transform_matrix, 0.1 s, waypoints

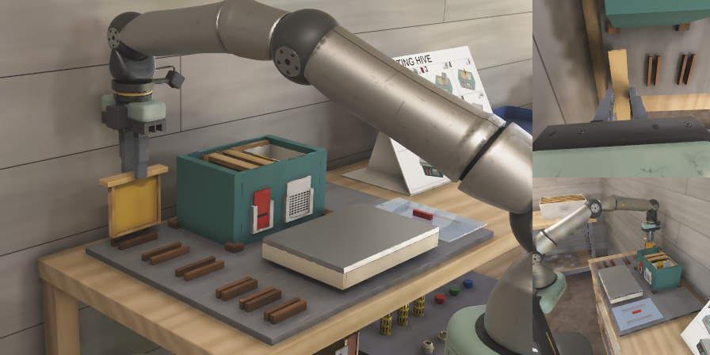R 471 -556 145, 0 0 -100, -53 85 0, 23. Base. Camera 638 780 554, -27 -91 -30, -96 28 3
matrix: -0.845 -0.535 0.002 0.471 -0.535 0.845 0.000 -0.556 -0.002 -0.001 -1.000 0.145; gripper: 0.023
base: 0.000 0.000 0.000

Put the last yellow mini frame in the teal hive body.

matrix: -0.757 -0.654 0.002 0.462 -0.654 0.757 0.001 -0.553 -0.002 -0.001 -1.000 0.165; gripper: 0.015
